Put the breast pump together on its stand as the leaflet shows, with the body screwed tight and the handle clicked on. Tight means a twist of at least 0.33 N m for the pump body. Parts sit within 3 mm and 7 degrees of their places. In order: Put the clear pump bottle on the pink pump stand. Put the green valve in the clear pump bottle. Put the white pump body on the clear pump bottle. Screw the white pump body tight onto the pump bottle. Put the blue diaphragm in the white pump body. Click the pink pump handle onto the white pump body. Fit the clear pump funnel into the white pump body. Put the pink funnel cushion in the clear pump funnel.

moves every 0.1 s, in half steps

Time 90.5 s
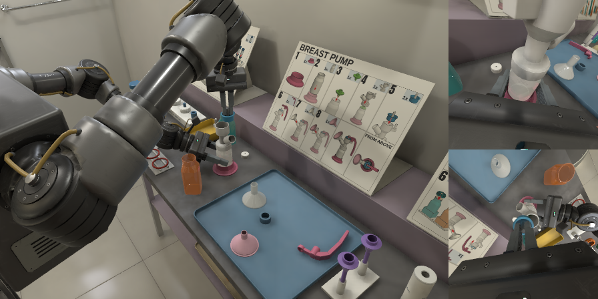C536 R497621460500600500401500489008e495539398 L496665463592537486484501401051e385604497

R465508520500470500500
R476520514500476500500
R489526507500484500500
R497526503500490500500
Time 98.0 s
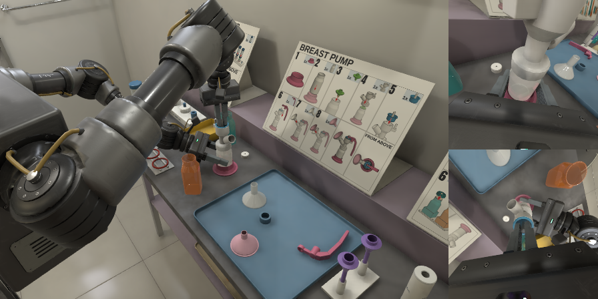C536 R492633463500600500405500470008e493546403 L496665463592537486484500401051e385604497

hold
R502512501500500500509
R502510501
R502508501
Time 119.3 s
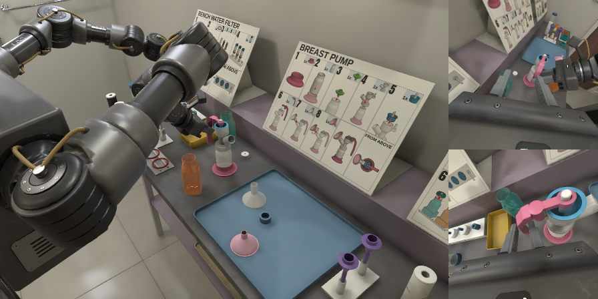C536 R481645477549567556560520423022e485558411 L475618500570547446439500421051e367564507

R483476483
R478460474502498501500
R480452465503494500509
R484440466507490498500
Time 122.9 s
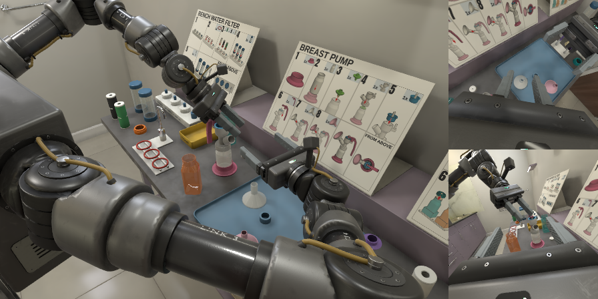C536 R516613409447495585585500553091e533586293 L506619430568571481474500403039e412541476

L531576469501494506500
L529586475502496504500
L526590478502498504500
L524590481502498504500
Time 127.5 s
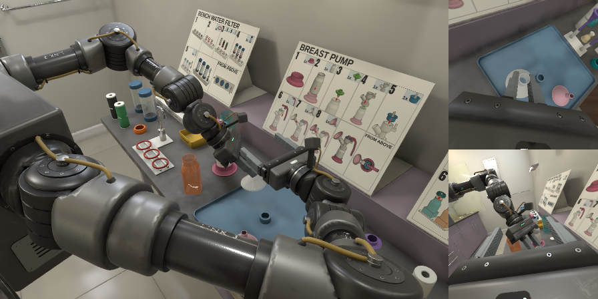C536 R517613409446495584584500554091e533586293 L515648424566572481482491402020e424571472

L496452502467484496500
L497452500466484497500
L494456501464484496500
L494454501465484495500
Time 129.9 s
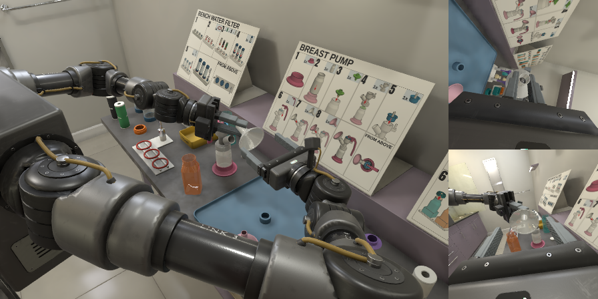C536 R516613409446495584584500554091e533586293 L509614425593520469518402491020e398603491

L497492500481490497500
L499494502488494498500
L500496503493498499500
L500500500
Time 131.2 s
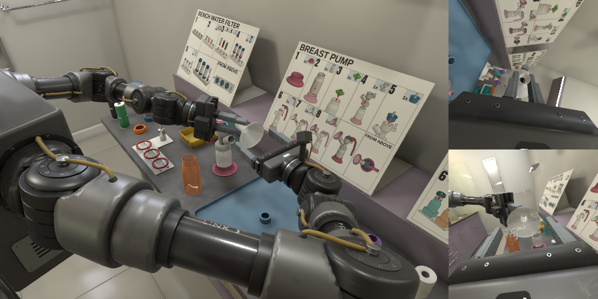C536 R513613415446495584584500554088e534587298 L509613425595515473517401504020e397607490

R485498524
R490498515
R495498509
hold
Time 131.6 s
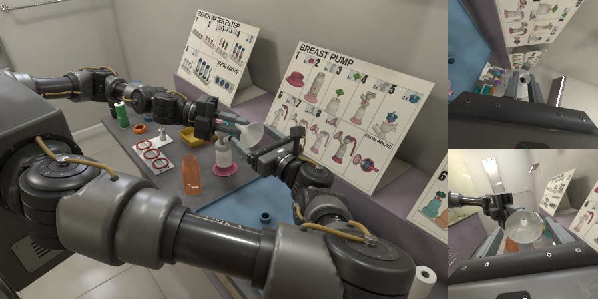C536 R511612419446495584584500554088e535587301 L509613425595515473517401504020e397607490

R500500500
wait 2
R500500500498500499493
hold
R502498501
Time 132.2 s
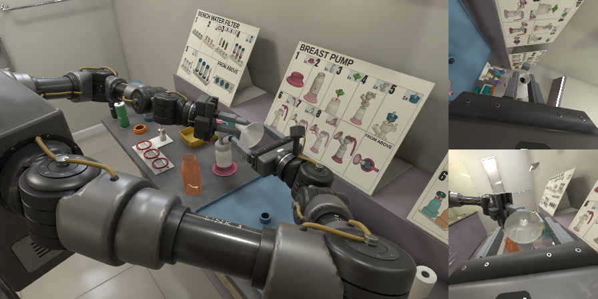C536 R511612419446496584584500554081e535587301 L509613425595515473517401504020e397607490

hold
R500498500500500500479
hold
hold
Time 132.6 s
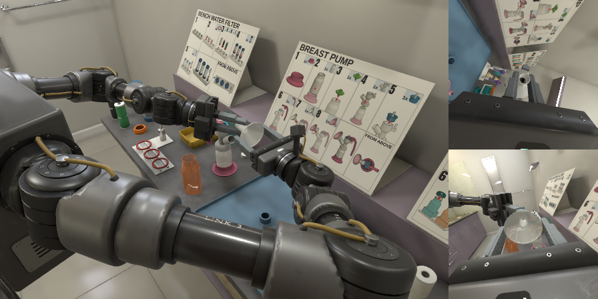C536 R511612419446496584584500554071e535587301 L509613425595515473517401504020e397607490

hold
hold
hold
L500500500500500500523
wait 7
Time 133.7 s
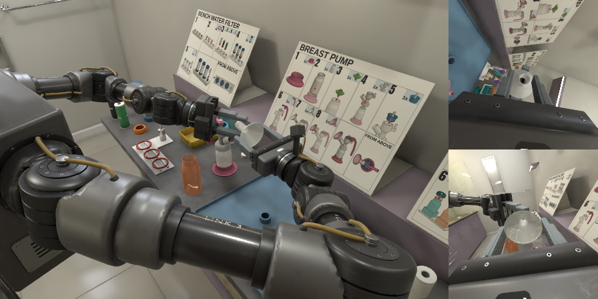C536 R511612419446496584584500554071e535587301 L509613425595515473517401504043e397607490

hold
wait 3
L486498504e491494508
L471496507e479490516
L456494513503502500500
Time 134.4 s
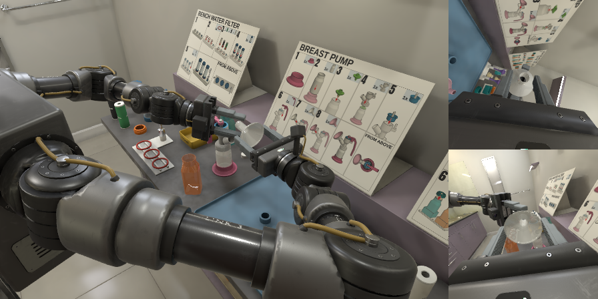C536 R511612419446496584584500554071e535587301 L508612426595515473517401504043e395606491

L450492516507504498500
L455492520511508496500
L465494520517514496503
L476496522522518495500
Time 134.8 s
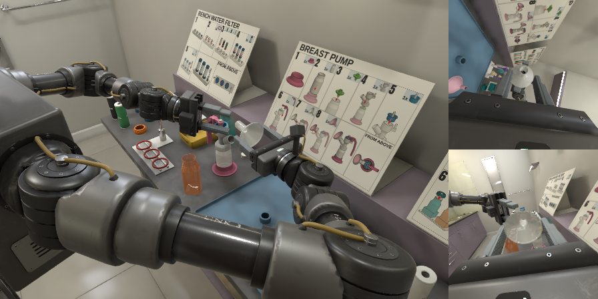C536 R511612419446496584584500554071e535587301 L498611430594515469515401497043e387603496

L486496523527520496505
L492496522528522495500
L492496522528522495500
L493498520528522495500
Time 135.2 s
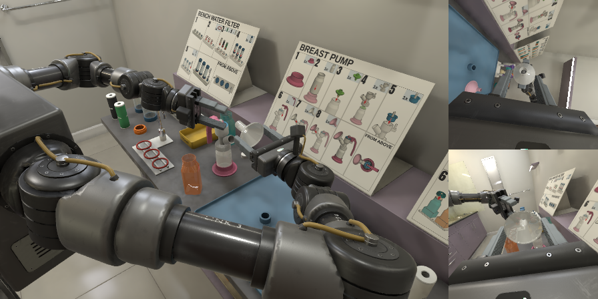C536 R511612419446496584584500554071e535587301 L496610434589518459509403477048e383597500

L493496520528522495504
L493496520528524495500
R500500500 L492498522529522496500
R499504507497500497500 L492498525529522496500
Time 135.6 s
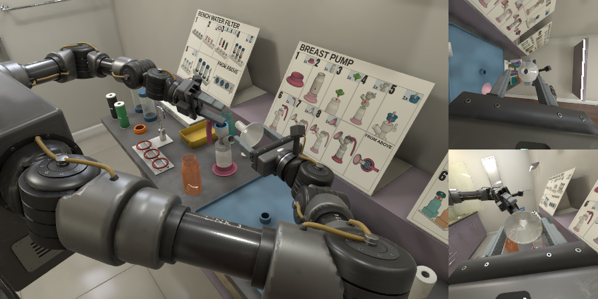C536 R511612419446496584584500554071e535587301 L495610438583523450500409458052e381589502

R498510514494500495500 L491498524528522495503
R496516523489498491500 L491498524528522495500
R495522527485496490500 L491498524528522495500
R494524532483496489500 L491498524528522495500e500452503
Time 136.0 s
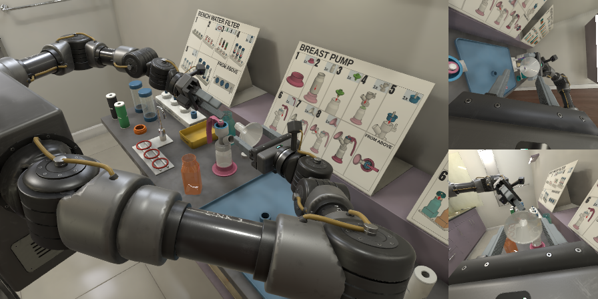C536 R510615423445503583584499555071e536586304 L493609443576530443489419442055e380582503

R496528533482496487500 L492500525528522495504
R496528533482496485500 L492498525528522495500
R496526533480494486500 L491498524529522496500
R497526534480496486500 L491498524529522496500
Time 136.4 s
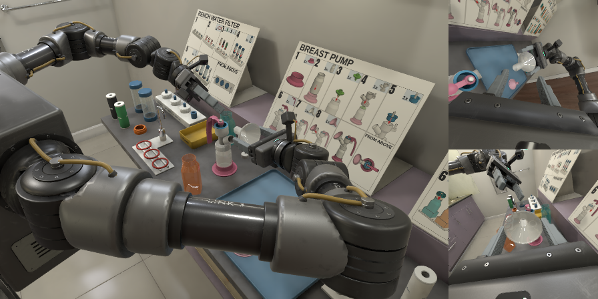C536 R510620429443518580582499558071e538582312 L492609448569539439477432431059e381574504

R496526536480496486500e507470550 L492498525528522495503
R495526535482496485500 L491504526528522495500
R497526534482496485500 L491506526528522495500
R496526533480496486500 L492512525529522496500
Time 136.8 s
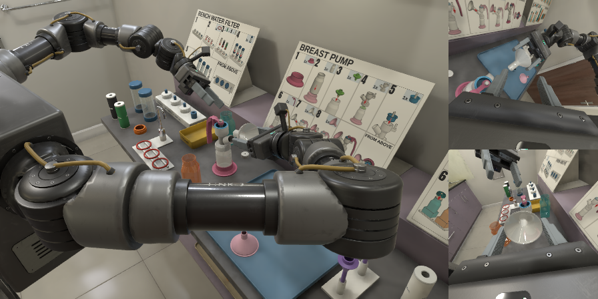C536 R509626436443533575580499560071e540578322 L490610453562548438464447423062e383566503

R496528533480496486500 L494520523529522496500
R497524529483496489500 L495526522528522495500
R498520524486496488500 L498532524528522495500
R497514519489498491500 L499534526528522495500
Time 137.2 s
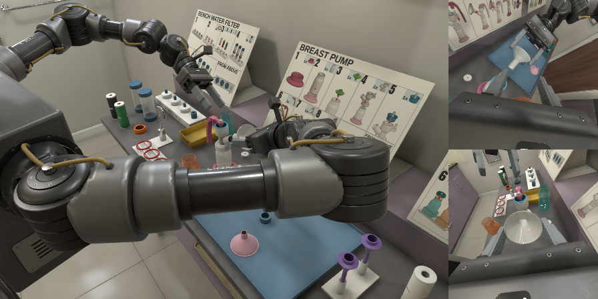C536 R509631442444546569578500563071e539574333 L489615458554558439450464421062e386561500

R497510513492498494500 L498534524528522495500
L498536524528522495500
L498536524529522496500
R500500500 L497536526531522494500
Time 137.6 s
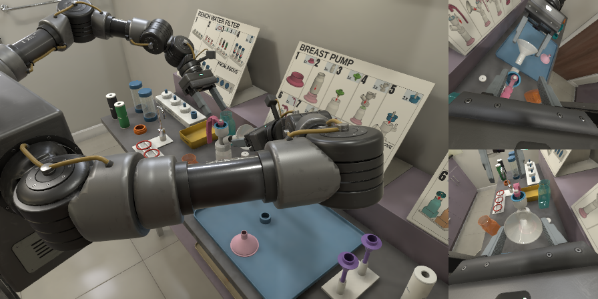C536 R508632444445550567577500563071e539573336 L489621462548567443437481425062e391558497

L498534524528522495500
L499530523525518495500
L499526520521516497500
L497518516517512498500
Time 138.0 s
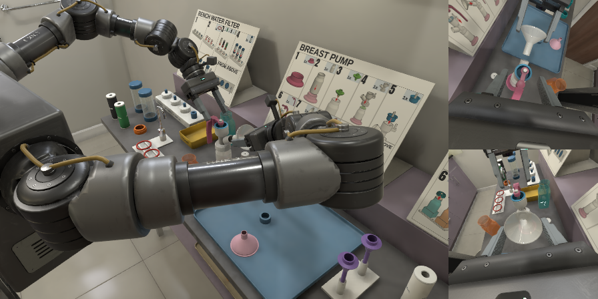C536 R508632444445550567577500563071e539573336 L489628467543575449427496431062e395555495

L499512510511508499500
L501504506507504498500
hold
hold
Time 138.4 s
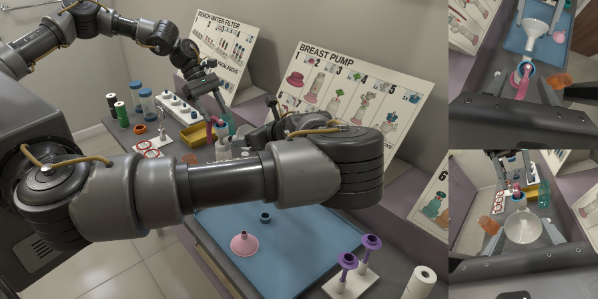C536 R508632444445550567577500563071e539573336 L489629468542577452425500434062e396554494

L501506496
L505514491
L509522486
L511524483
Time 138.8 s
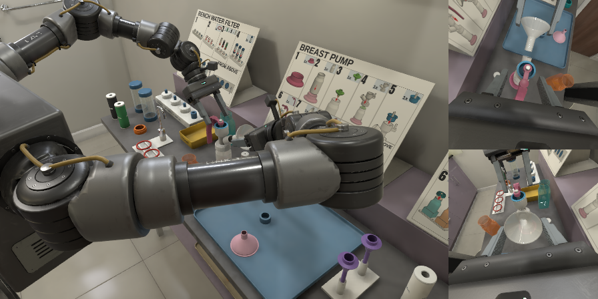C536 R508632444445550567577500563071e539573336 L490631467542577452425500434062e397556493

L511528481
L511530481
L510528482
L511524483
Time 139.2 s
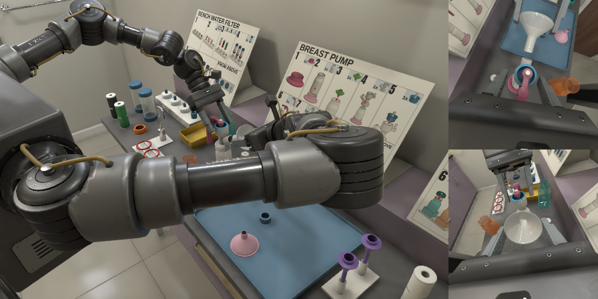C536 R508632444445550567577500563071e539573336 L492637463542577452425500434062e400559492

L509518486
L505512491
hold
L498502499
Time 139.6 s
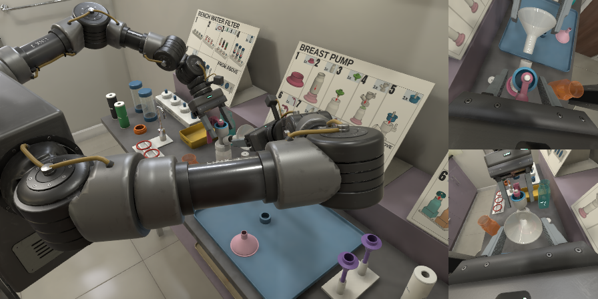C536 R509632444445550567577500563071e539573336 L493640461542577452425500434062e402561491

hold
hold
L500500500500500500492
L498500499
hold
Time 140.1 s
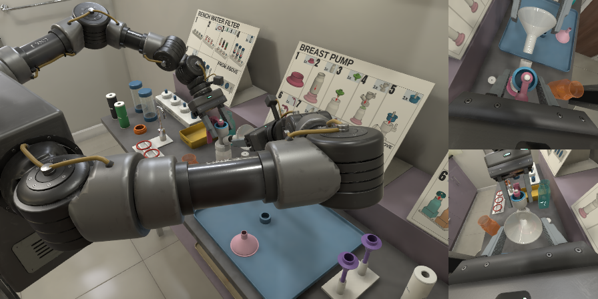C536 R508632444445550567577500563071e539573336 L493640461542577452425500434054e402561492

hold
hold
L500500500500500500477
hold
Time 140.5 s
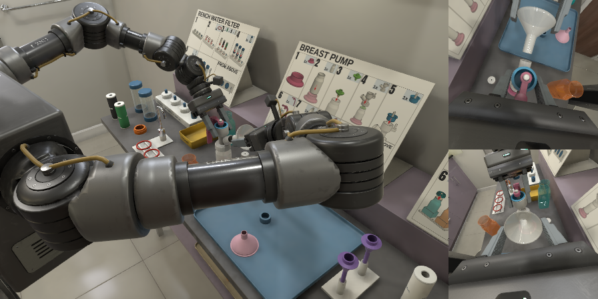C536 R508632444445550567577500563071e539573336 L493640461542577452425500434043e402561492

hold
hold
hold
hold
R499500502498500499500
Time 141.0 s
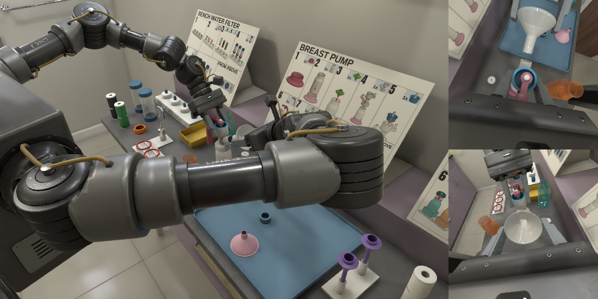C536 R508632444445550567577500563071e539573336 L493640461542577452425500434042e402561492

R496502502
R493502505497500497500
R491504505495500496500
R491502505495500496500
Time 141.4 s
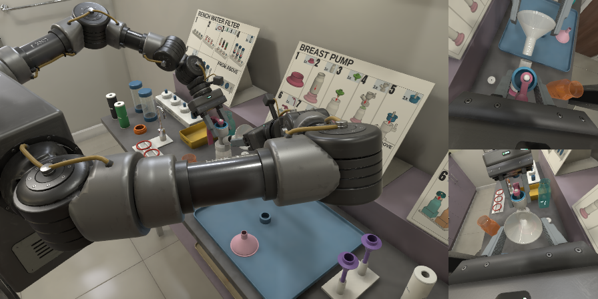C536 R507632444446552566577500563071e539572337 L493640461542577452425500434042e402561492

R492504504495500496500
R493502505
R495502503497500497500
hold
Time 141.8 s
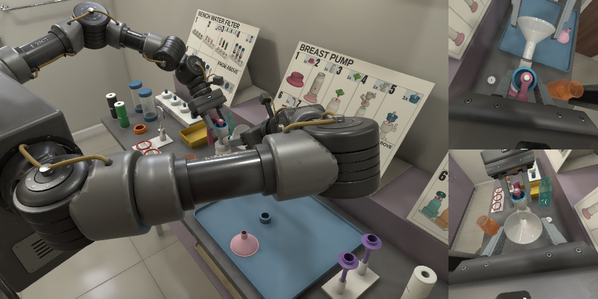C536 R506633445447555565577500563071e539571339 L493640461542577452425500434042e402561492

hold
R500500500
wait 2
R499500502
hold
R497502503
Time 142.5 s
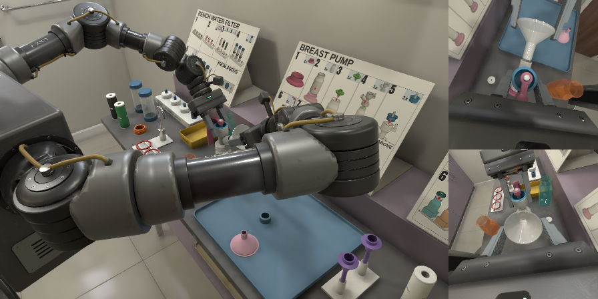C536 R506633445447555565577500563071e539571340 L493640461542577452425500434042e402561492

R496504505
R496506505
R496504505
R496504505
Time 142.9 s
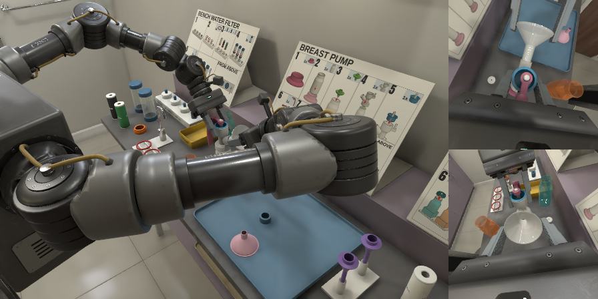C536 R505634446447555565577500563071e539571341 L493640461542577452425500434042e402561492

R496502505
R496504505
R497502503
hold
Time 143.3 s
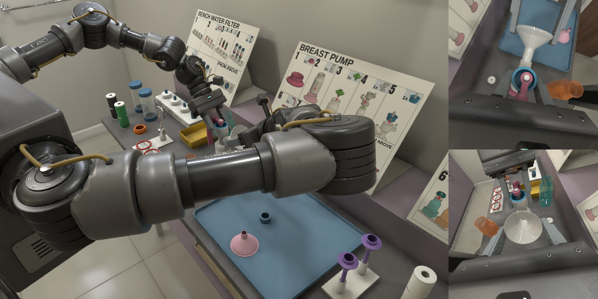C536 R505635447447555565577500563071e538572341 L493640461542577452425500434042e402561492

hold
R499500502
R497502503
R496504505
R496506505
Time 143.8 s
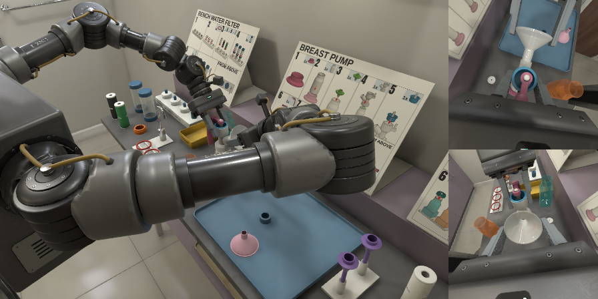C536 R504635448447555564577500563071e538572342 L493640461542577452425500434042e402561492

R495506506
R495506506
R494506508
R494506508
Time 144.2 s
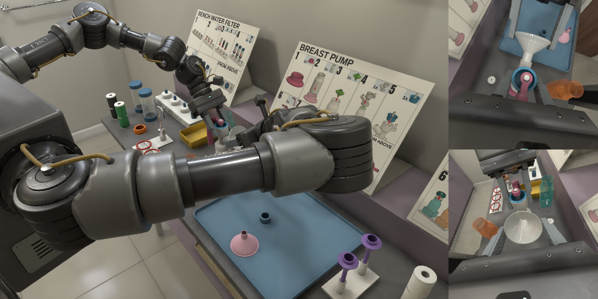C536 R503636449447555565577500563071e538573343 L493640461542577452425500434042e402561492

R494506508
R495504506
hold
R496504505
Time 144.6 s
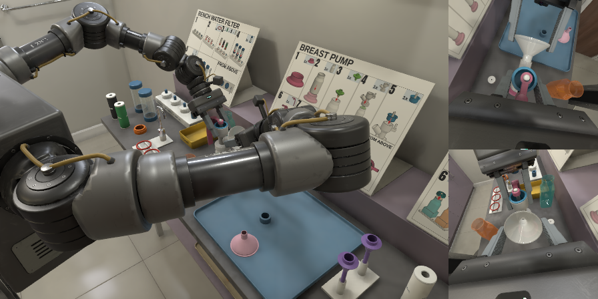C536 R503637450447555564577500563071e538573344 L493640462542577452425500434042e402561492

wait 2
R496504505
R495504506
R494506508
R494506508
R494506508
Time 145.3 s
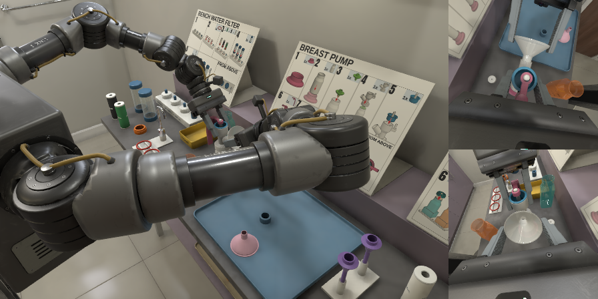C536 R502637450447555564577500563071e538573345 L493640462542577452425500434042e402561492

R494506508
hold
hold
hold
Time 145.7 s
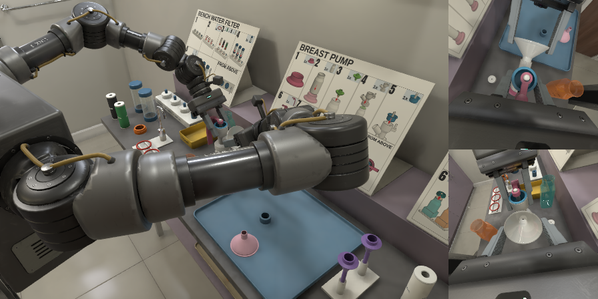C536 R502637451447555564577500563071e538573346 L493640462542577452425500434042e402561492

hold
R496504505
R493504505
R493506505
R492506506
hold
R494508508
hold
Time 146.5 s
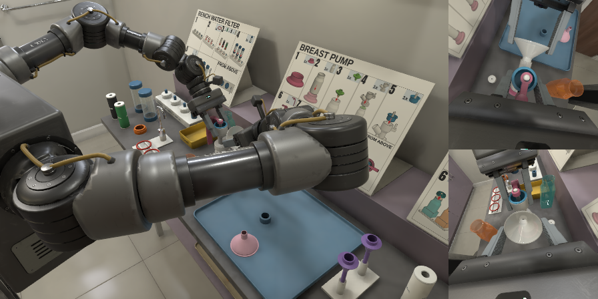C536 R502637451447555564577500563071e538574346 L492640462542577452425500434042e402561492

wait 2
R495506506
R496504505
R497502503
R499502502
R501500498
R503498497
hold
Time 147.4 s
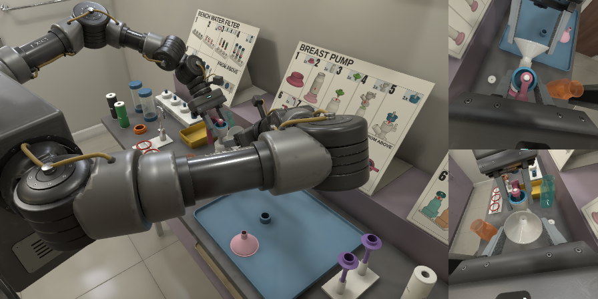C536 R502637450447555564577500563071e538574345 L493640462542577452425500434042e402561491

R501498498
hold
hold
R500498500502500501520
hold
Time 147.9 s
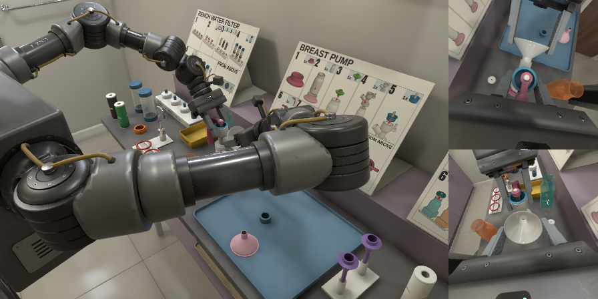C536 R502637450447555564577500563078e538573345 L493640461542577452425500434042e402561492

hold
R498500499
hold
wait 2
L500500500500500500522
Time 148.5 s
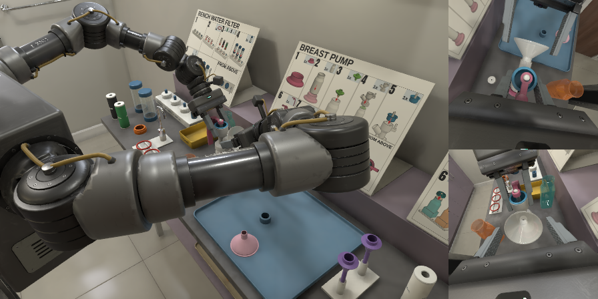C536 R502637450447555565577500563091e538574345 L493640461542577452425500434042e402561492

hold
hold
hold
hold
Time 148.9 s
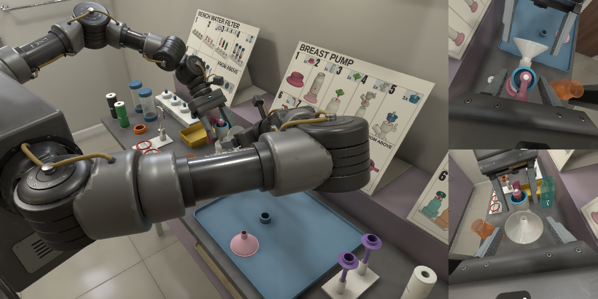C536 R502637450447555565577500563091e538574345 L493640461542577452425500434064e402561492

hold
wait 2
R508490491 L493486505
R517482480 L490472509
R525470466503500503500 L483452514
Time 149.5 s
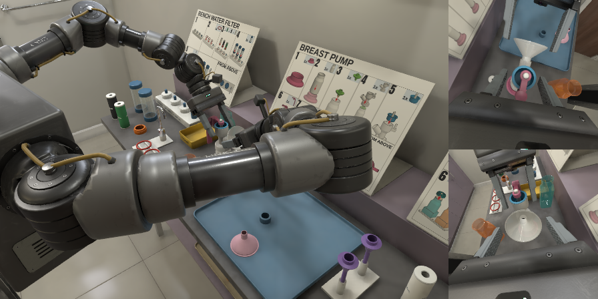C536 R504636449447555565577500563091e538573343 L492638462542577452425500434064e401560492

R530464457506500505500 L480442512500498500496
R535458449514502509500 L476436501498494499500
R536456441518504513500e506504414 L473436485497488497489e454454514
R536458439523504516500 L473442464495484496500
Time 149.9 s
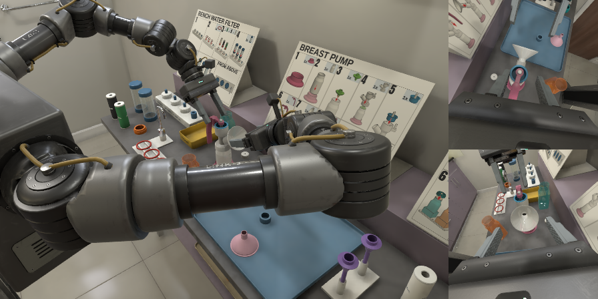C536 R509629441446549568578499562091e540572329 L488628463544576452426500432054e394552495

R536456439525504520500 L474448450495480496496
R536458439526504522500 L483464439495480496500
R537456437526504522500 L493478434497480495497
R535456436529504521500 L506500427497484495500
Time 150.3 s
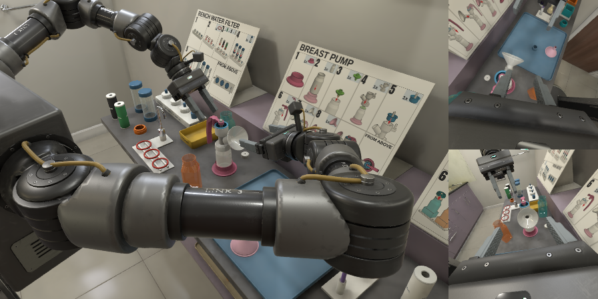C536 R517619427443527577580499560091e538577312 L484618452553573458437500422046e388547496

R534456437527504520500 L513516425498486496500
R530460442526504519500 L520528423497486497500
R528464451521504515500 L520530423497486497496
R519474464515502513500 L520532423497486495500
